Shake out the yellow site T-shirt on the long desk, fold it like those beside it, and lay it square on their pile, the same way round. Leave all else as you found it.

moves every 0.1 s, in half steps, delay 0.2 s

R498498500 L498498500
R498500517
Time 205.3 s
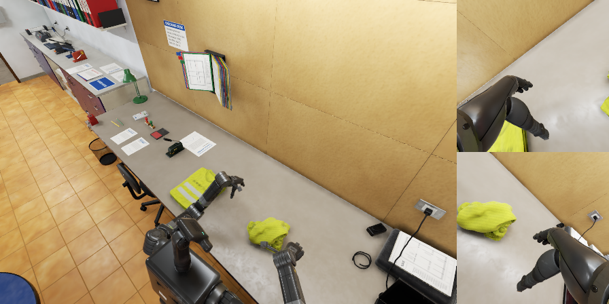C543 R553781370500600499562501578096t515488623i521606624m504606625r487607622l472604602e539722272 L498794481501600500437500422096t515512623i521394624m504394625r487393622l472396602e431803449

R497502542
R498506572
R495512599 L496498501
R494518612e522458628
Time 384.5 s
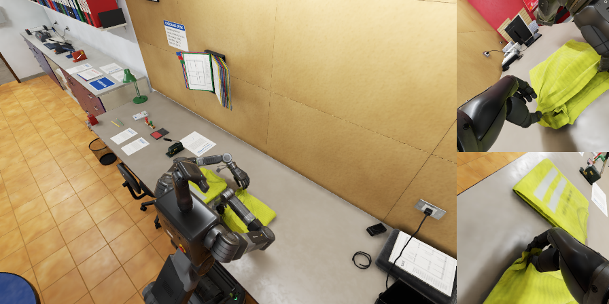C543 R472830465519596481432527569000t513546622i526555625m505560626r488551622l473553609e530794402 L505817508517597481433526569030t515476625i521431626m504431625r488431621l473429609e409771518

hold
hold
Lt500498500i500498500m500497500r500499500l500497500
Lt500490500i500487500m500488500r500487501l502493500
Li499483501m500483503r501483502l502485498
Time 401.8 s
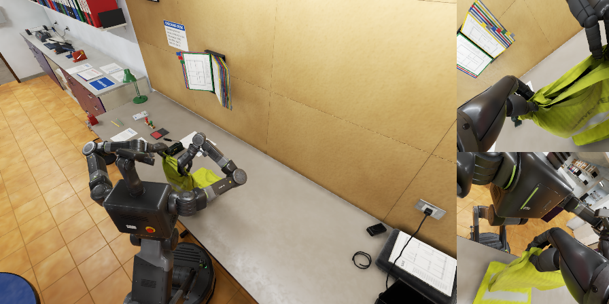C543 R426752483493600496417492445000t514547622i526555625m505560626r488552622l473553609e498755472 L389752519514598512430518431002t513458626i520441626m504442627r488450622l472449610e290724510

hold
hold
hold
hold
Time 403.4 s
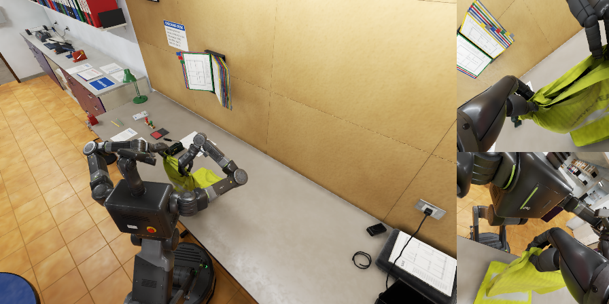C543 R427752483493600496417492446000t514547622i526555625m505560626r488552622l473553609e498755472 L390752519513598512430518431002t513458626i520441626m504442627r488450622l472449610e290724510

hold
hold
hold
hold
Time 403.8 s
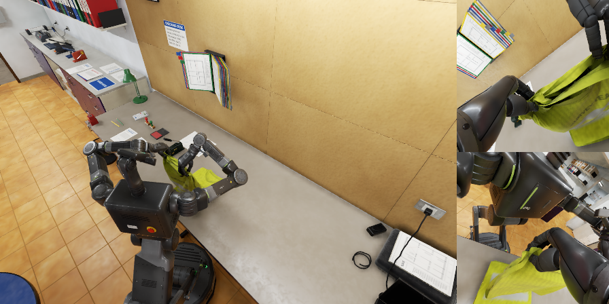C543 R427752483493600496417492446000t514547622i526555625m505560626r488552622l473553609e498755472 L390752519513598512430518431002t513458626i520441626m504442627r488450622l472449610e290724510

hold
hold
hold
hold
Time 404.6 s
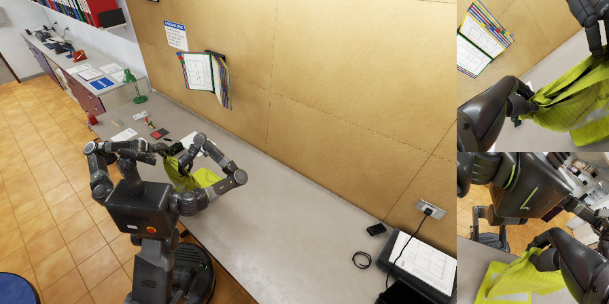C543 R427752483493600495417491446000t514547622i526555625m505560626r488552622l473553609e498755471 L390753519513598512430518431002t513458626i520441626m504442627r488450622l472449610e289724509

B455520501
B457519500
B468514500
B483507500
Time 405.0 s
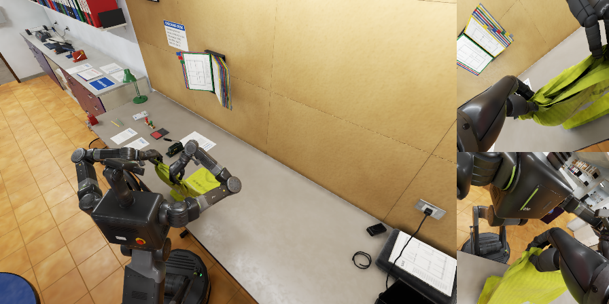C543 R415752465493600496417492445000t514547622i526555625m505560626r488552622l473553609e489754458 L378752501513598513430518431002t513458626i520441626m504442627r488450622l472449610e280724495

hold
hold
hold
hold
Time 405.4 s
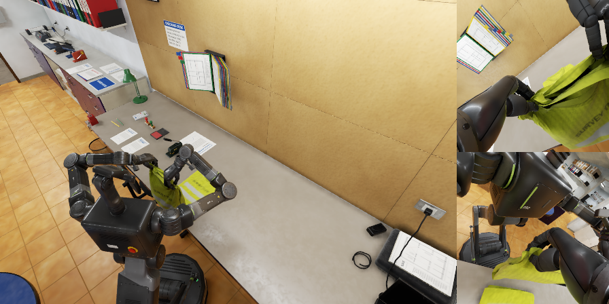C543 R412752461493600496417492445000t514547622i526555625m505560626r488552622l473553609e483755449 L375752497513598512430518431002t513458626i520441626m504442627r488450622l472449610e275725487

hold
hold
hold
hold
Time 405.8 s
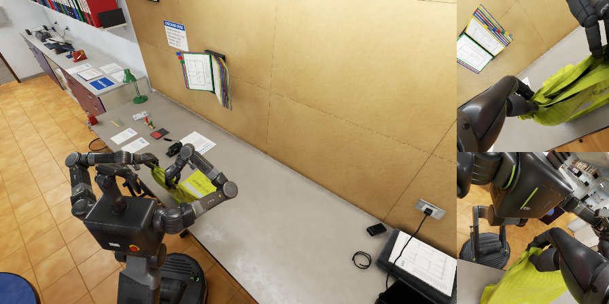C543 R412752461493600496417492445000t514547622i526555625m505560626r488552622l473553609e484755450 L375752497513598512430518431002t513458626i520441626m504442627r488450622l472449610e275724487

hold
hold
hold
hold
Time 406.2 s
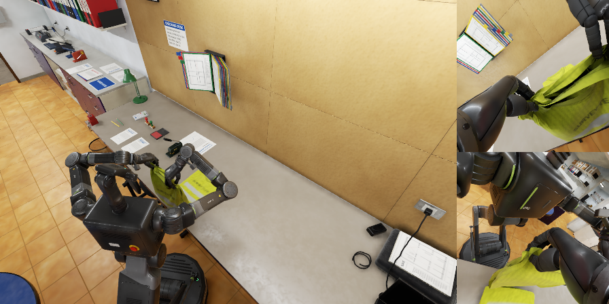C543 R412752461493600496417492445000t514547622i526555625m505560626r488552622l473553609e484755450 L375752497513598512430518431002t513458626i520441626m504442627r488450622l472449610e275724487

hold
R500508498500502502500 L505508503498504502500
R498518498498504502500 L508518508497506505500
R497524497497506505500 L510524510493508506500
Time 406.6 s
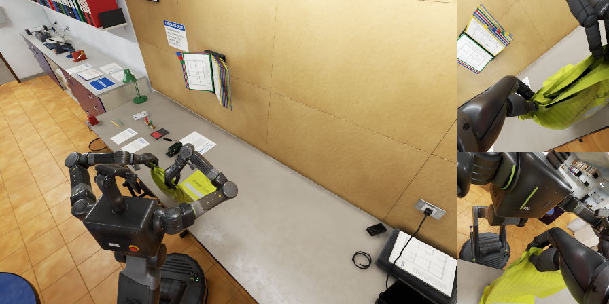C543 R412752461493600496417492445000t514547622i526555625m505560626r488552622l473553609e484755450 L375752497513598512430518431002t513458626i520441626m504442627r488450622l472449610e275724487

R497522497497506505500 L510522510493508506500
R497522495497508505500 L512520508495508505500
R497522495 L511518506497506505500
R497514497498504502500 L507512503497504505500
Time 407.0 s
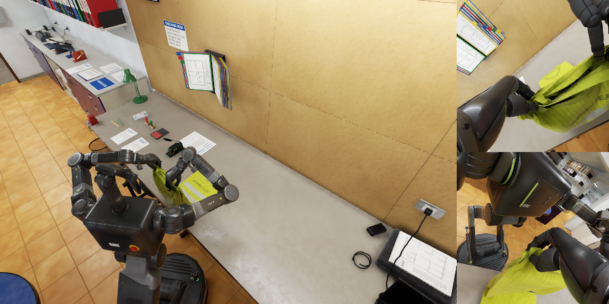C543 R412757461490599494415488449000t514547622i526555625m505560626r488552622l473553609e485758447 L377757499510599507426512434002t513458626i520442626m504442627r488450622l472449610e277727488

L502504500498502502500
R500498498
hold
hold
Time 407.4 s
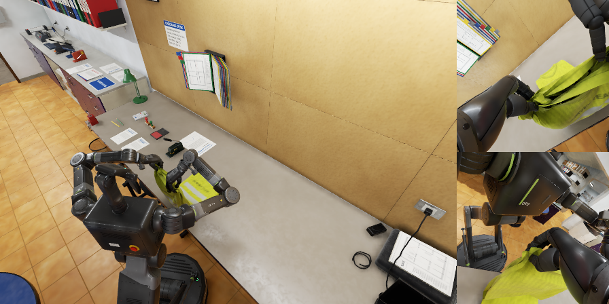C543 R411760461488599493414486451000t514547622i526555625m505560626r488552622l473553609e486760444 L379760500507600505424509436002t513458626i520442626m504442627r488450622l472449610e279728489

hold
hold
L498496500
hold
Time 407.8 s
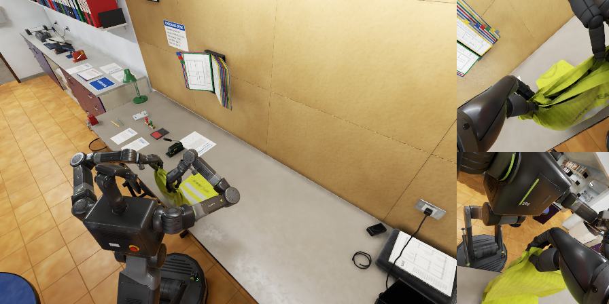C543 R411760460488599493414486451000t514547622i526555625m505560626r488552622l473553609e486760444 L379760500507600505424509436002t513458626i520442626m504442627r488450622l472449610e279728489

hold
hold
hold
hold
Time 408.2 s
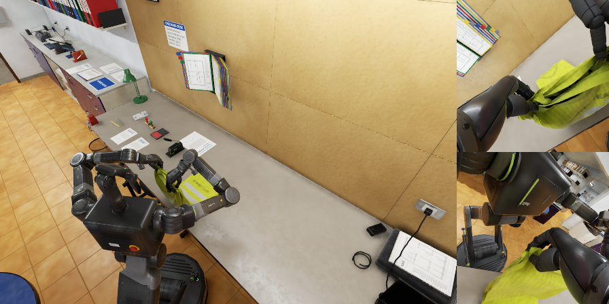C543 R411760460488599493414486451000t514547622i526555625m505560626r488552622l473553609e486760444 L379759500507600505424509436002t513458626i520442626m504442627r488450622l472449610e279728489

hold
hold
hold
hold
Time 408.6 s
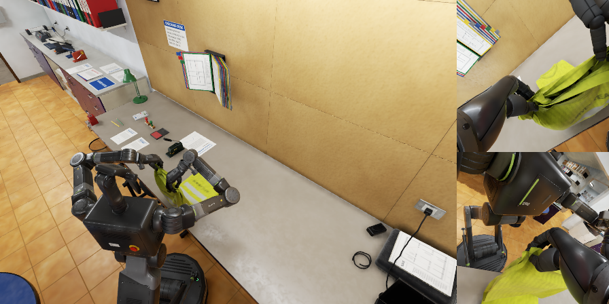C543 R411760460488599493414486451000t514547622i526555625m505560626r488552622l473553609e486760444 L379759500507600505424509436002t513458626i520442626m504442627r488450622l472449610e279728489

hold
hold
hold
hold
R502506500 L502506502498500502500
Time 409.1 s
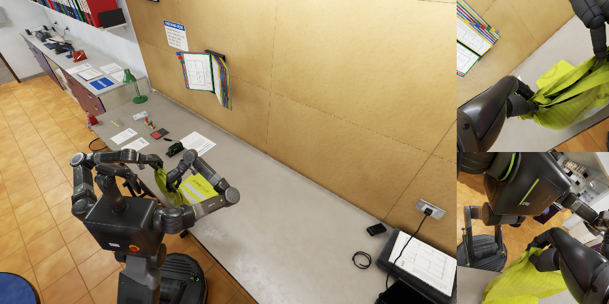C543 R411760460488599493414486451000t514547622i526555625m505560626r488552622l473553609e486760444 L379759500507600505424509436002t513458626i520442626m504442627r488450622l472449610e279728489

R507516503 L508516507495498505500
R509520504 L510520510495498505500
R510520506 L513520512495498505500
R508520508 L511518512495498507500
R508518508 L508518510495498507500
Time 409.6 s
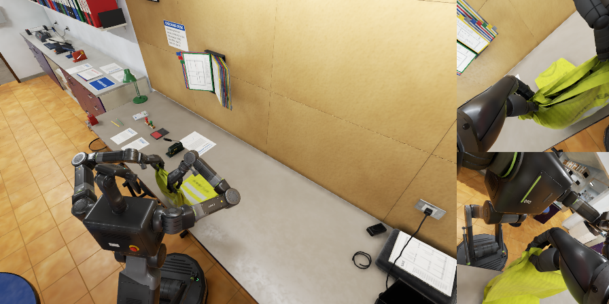C543 R412762461488599493414486451000t514547622i526555625m505560626r488552622l473553609e487762442 L380762501505600503424506435002t513458626i520442626m504442627r488450622l472449610e281729490

R505510503 L505510505
L500502500498500500500
hold
R498498498
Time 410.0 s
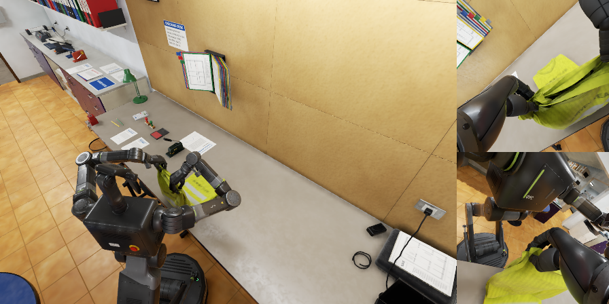C543 R414766463488599493414486451000t514547622i526555625m505560626r488552622l473553609e487764441 L382766504501600500424501435002t513458626i520442626m504442627r488451622l472449610e285730492

hold
hold
R500498498
hold
hold
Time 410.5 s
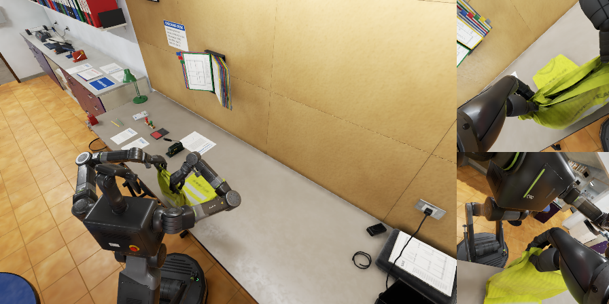C543 R414766463488599493414486451000t514547622i526555625m505560626r488552622l473553609e487764441 L382766503501600500424501435002t513458626i520442626m504442627r488451622l472449610e284730492

B503498500
B513492500
B526484500
B538477500
B543474500
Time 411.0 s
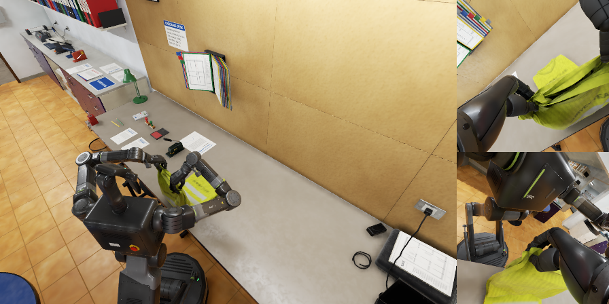C543 R415766464488599494414487451000t514547622i526555625m505560626r488552622l473553609e489764442 L382765504502600500424501435002t513458626i520442626m504442627r488451622l472449610e286730494

B541475500
B532481500
B519489500
hold
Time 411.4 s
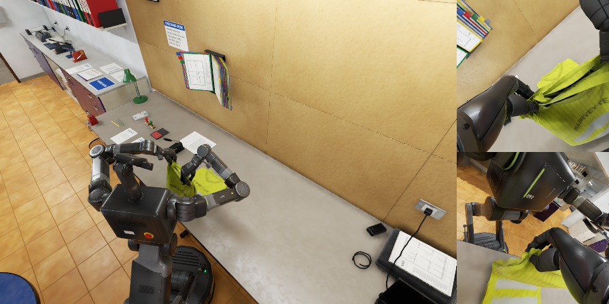C543 R429767481488599493414486451000t514547622i526555625m505560626r488552622l473553609e502764457 L397766521501600499424500435002t513458626i520442626m504442627r488451622l472449610e299730509

hold
hold
hold
hold
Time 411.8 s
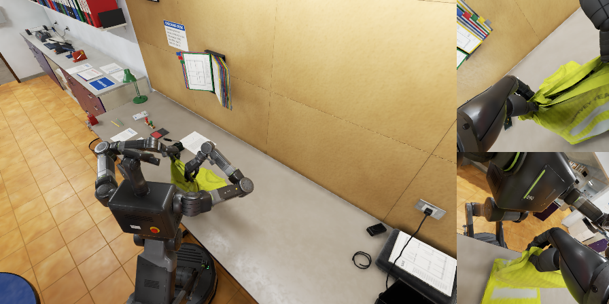C543 R432766483488599494414486451000t514547622i526555625m505560626r488552622l473553609e505764462 L399766524501600500424501435002t513458626i520442626m504442627r488451622l472449610e302729513

L503502505
hold
hold
hold
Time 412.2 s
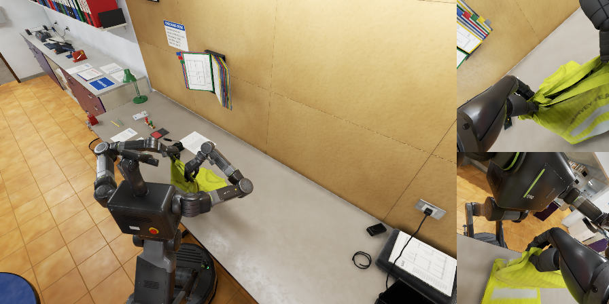C543 R432767484488599493414486451000t514547622i526555625m505560626r488552622l473553609e505764461 L400766525501600499424500435002t513458626i520442626m504442627r488451622l472449610e302730513

hold
hold
hold
hold
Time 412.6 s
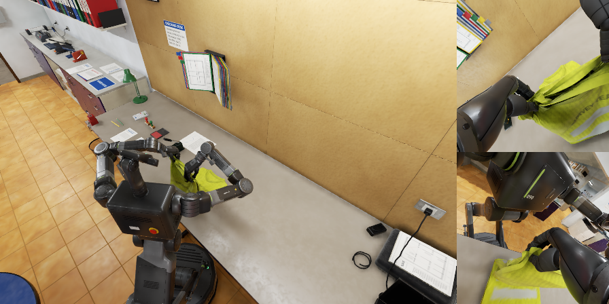C543 R432766484488599493414486451000t514547622i526555625m505560626r488552622l473553609e505764461 L399766524501600500424501435002t513458626i520442626m504442627r488451622l472449610e302730513

hold
hold
hold
R495486497 L497488497
R494476493 L494476493
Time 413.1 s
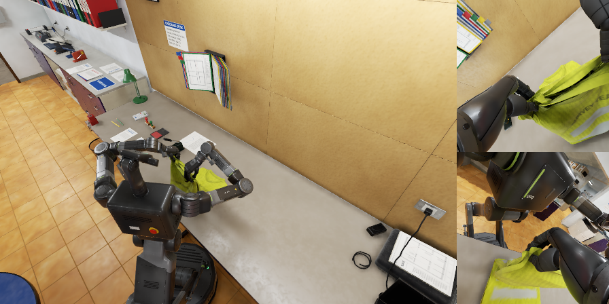C543 R432766484488599493414486451000t514547622i526555625m505560626r488552622l473553609e505764461 L400766524501600500424501435002t513458626i520442626m504442627r488451622l472449610e302730513

R492470492 L494470491
R492470492 L494472489
R492470492 L494474489
R494474493 L494474493
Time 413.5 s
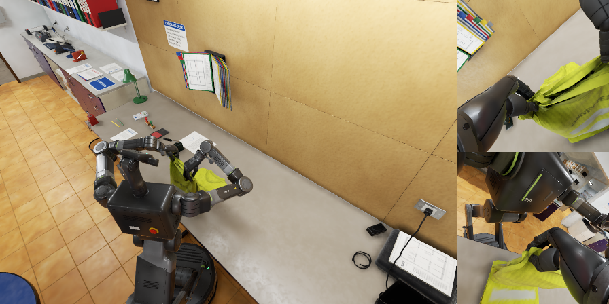C543 R431762483488599493414486451000t514547622i526555625m505560626r488552622l473553609e505762463 L399762523501600500424501435002t513458626i520442626m504442627r488451622l472449610e302728512

R495482495 L495482495
R497492497
hold
hold
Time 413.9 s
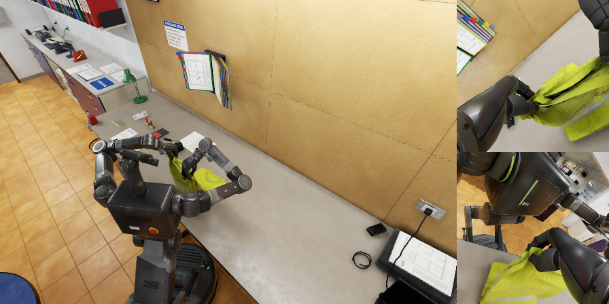C543 R430758482488599493414486451000t514547622i526555625m505560626r488552622l473553609e504760465 L398758522501600500424501435002t513458626i520442626m504442627r488451622l472449610e302726512

hold
B496503500
B485509500
B472518500
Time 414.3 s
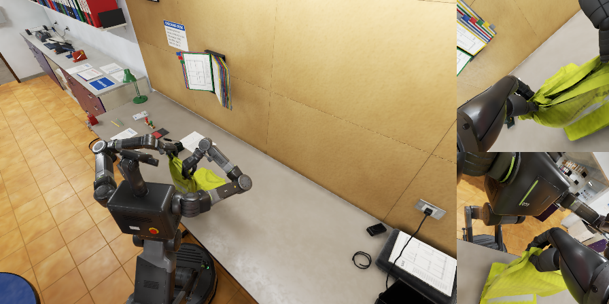C543 R430758482488599493414486451000t514547622i526555625m505560626r488552622l473553609e504760465 L398758522501600500424501435002t513458626i520442626m504442627r488451622l472449610e302726512

B461524501
B457527501
B459525501
B468520500
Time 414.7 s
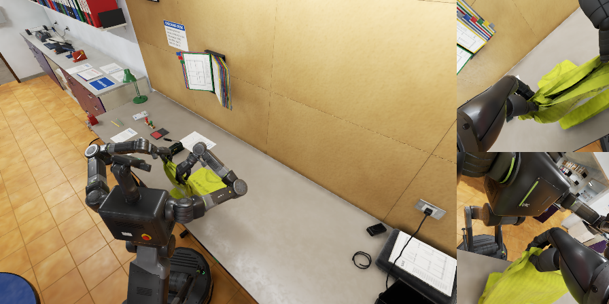C543 R420758471488599493414486451000t514547622i526555625m505560626r488552622l473553609e496760456 L388758511501600500424501434002t513458626i520442626m504442627r488451622l472449610e293726503

R508502510500500500500 B482511500
hold
hold
hold
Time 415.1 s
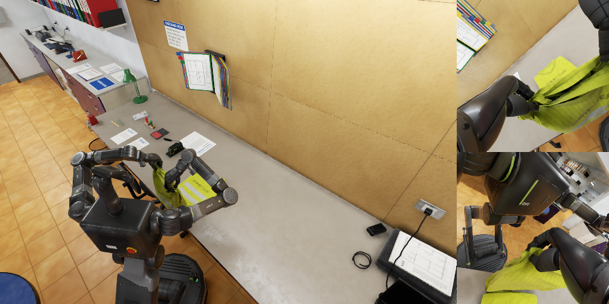C543 R410758459489599494414487451000t514547622i526555625m505560626r488552622l473553609e485760444 L378758499502600500424501434002t513458626i520442626m504442627r488451622l472449610e283726490

hold
hold
R494496491
hold
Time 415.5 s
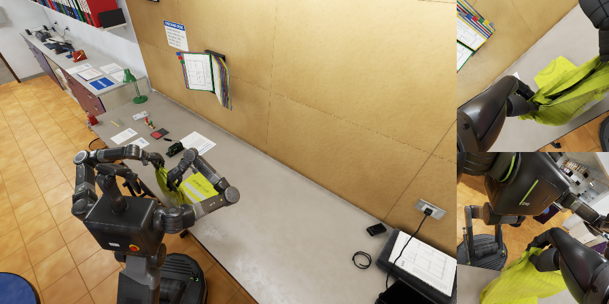C543 R412759461488599494414486451000t514547622i526555625m505560626r488552622l473553609e485760444 L380759502501600499424500434002t513458626i520442626m504442627r488451622l472449610e283726491

hold
hold
hold
hold
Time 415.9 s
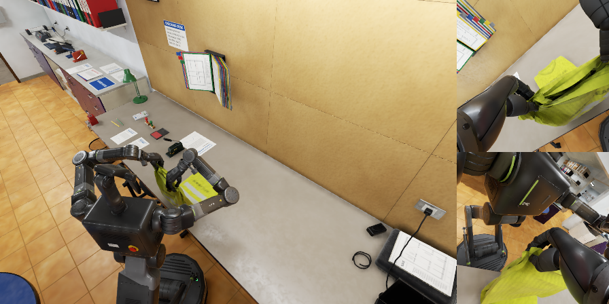C543 R412758461488599494414487451000t514547622i526555625m505560626r488552622l473553609e485760444 L379759501501600500424501434002t513458626i520442626m504442627r488451622l472449610e283726491

hold
hold
R500506498 L500504498
R502516498 L502512500
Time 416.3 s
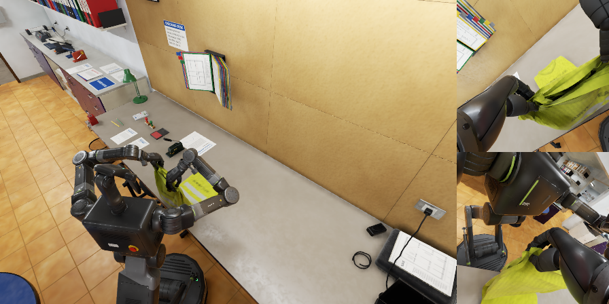C543 R412758461488599494414487451000t514547622i526555625m505560626r488552622l473553609e485760444 L379758501501600500424501434002t513458626i520442626m504442627r488451621l472449610e283726491

R502526498 L502522502
R503530497 L505526503
R506532499 L505528503
R506532501 L505530503500500502500
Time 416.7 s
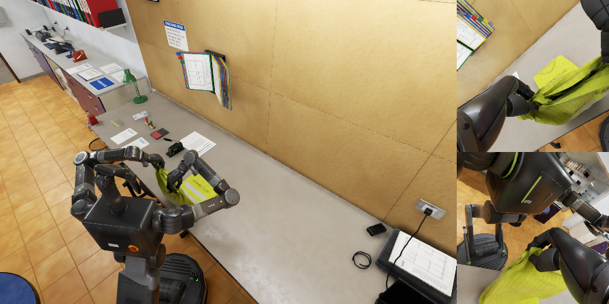C543 R412761461488599494414487451000t514547622i526555625m505560626r488552622l473553609e486762443 L380761502501600500425501434002t513458626i520442626m504442627r488451621l472449610e283727491

R507532505 L505532505498500502500r500504498
R510532506 L506532507497500503500
R510532510 L508532508497500503500
R511530512 L508532508497500505500r501504498
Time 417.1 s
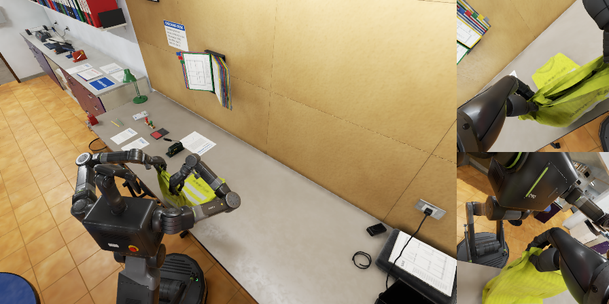C543 R414769462488599494414487451000t514547622i526555625m505560626r488552622l473553609e487765439 L381768503500600499424499435002t513458626i520442626m504442627r488451621l472449610e284731492

R511524512 L508526508
R508518508 L506520507498500502500
R503510503 L503508503
L498502500
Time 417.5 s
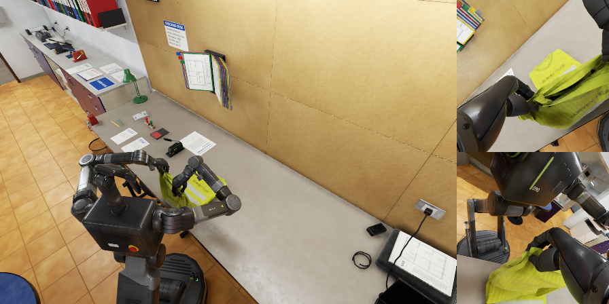C543 R416775464488599494414486451000t514547622i526555625m505560626r488552622l473553609e487768436 L383774505497600497424496435002t513458626i520442626m504442627r488451621l472449610e287734493

hold
hold
hold
hold
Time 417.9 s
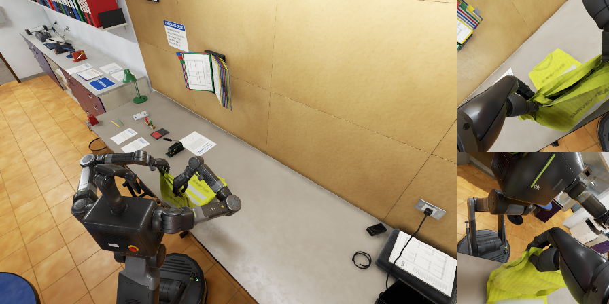C543 R416776465488599494414487451000t514547622i526555625m505560626r488552622l473553609e487768436 L383775505497600497424496435002t513458626i520442626m504442627r488451621l472449610e287735493

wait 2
R497486497 L497486497
R494474493 L494474493
R489462488502500498500 L492462490502500498500
R484458483 L487458487503500497500
R482458482502500498500 L484460483503500497500e486476493
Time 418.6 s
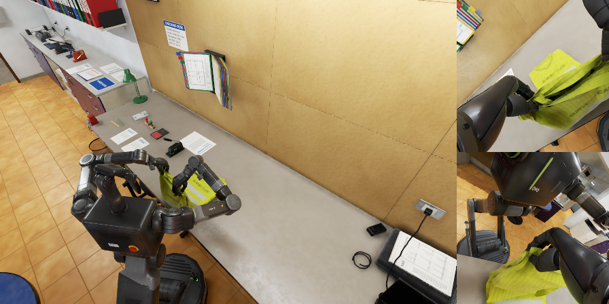C543 R416773464488599494414487451000t514547622i526555625m505560626r488552622l473553609e487767437 L383773505497600497424496435002t513458626i520442626m504442627r488451621l472449610e287734493

R479462480502500498500 L482464482503500497500e482478492
R479468478502500498500 L482470482503500495500e479482490
R478476476502500498500 L479476478e477490491
R474480473502502498500 L473480471
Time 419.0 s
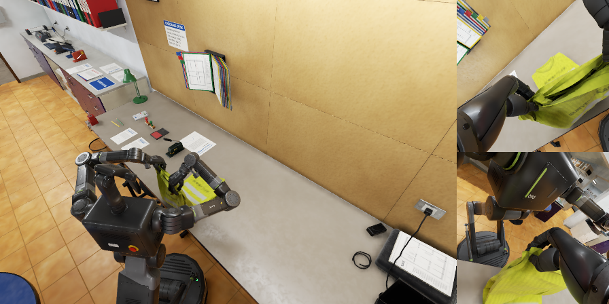C543 R413766461490599495414489451000t514547622i526555625m505560626r488552622l473553609e486764440 L380765502500600499424499435002t513458626i520442626m504442627r488451621l472449610e284730492

R471484470501504496500 L468482468
R473490469503506495500 L471486470
R476496475 L474494475
R487508487502502498500 L485510487
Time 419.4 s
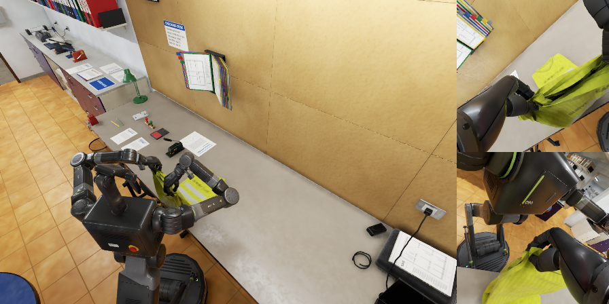C543 R408762456493600496413492452000t514547622i526555625m505560626r488552622l473553609e485762444 L375762497501600500424500435002t513458626i520442626m504442627r488451621l472449610e279728489

R497522497 L495524495
R505530503 L500532502
R507530503 L503532503
R504518501 L502518502
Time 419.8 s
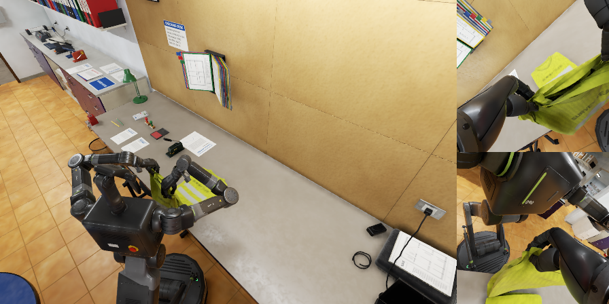C543 R406764454494600497412494454000t514547622i526555625m505560626r488552622l473553609e485762444 L372764494501600500424500435002t513458626i520442626m504442627r488451621l472449610e276729488

hold
R500500498
hold
hold
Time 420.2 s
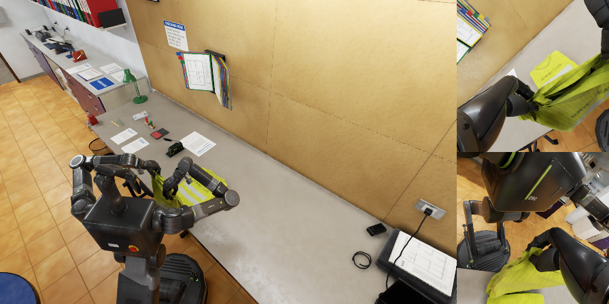C543 R407768454494600497412493454000t514547622i526555625m505560626r488552622l473553609e485764442 L373768495501600499424500435002t513458626i520442626m504442627r488452621l472449610e276732488

hold
hold
hold
hold
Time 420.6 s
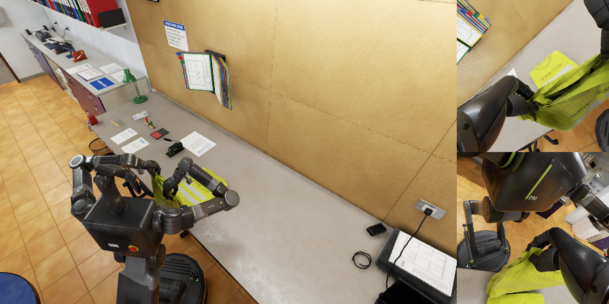C543 R407769454494600497412493454000t514547622i526555625m505560626r488552622l473553609e486764442 L373768495501600499424500435002t513458626i520442626m504442627r488452621l472449610e276732488

hold
hold
R507504505 L507506505
R513512513500498502500 L515514511498498502500
R518518518498498502500 L518518517497500505500
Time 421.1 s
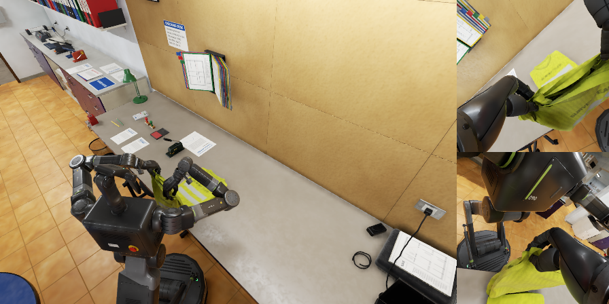C543 R407769454494600497412493454000t514547622i526555625m505560626r488552622l473553609e486764442 L373768495501600500424500435002t513458626i520442626m504442627r488452621l472449610e276732488

R518518518498496502500 L516516517497500505500
R518520517498496502500 L516516515497500503500
R516518515498496502500 L513514512
R510510510 L508510507498500502500
